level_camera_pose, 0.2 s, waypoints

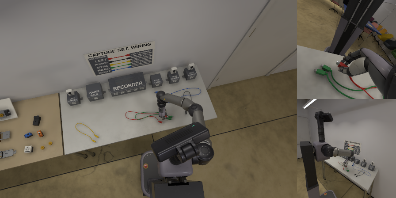R 154 1437 435, 32 95 -7, -23 0 -97, 9, tips 13 27 105, 20 48 105, 5 48 106, -8 35 50. Base. Camera 1514, 1 93 38, 100 -1 0
R538859359532595493477500403009t500500500i500500500m500500500r500500500 B500500500

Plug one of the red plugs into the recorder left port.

R538859359532595493477500403000t500505499i499498499m500498499r500499501
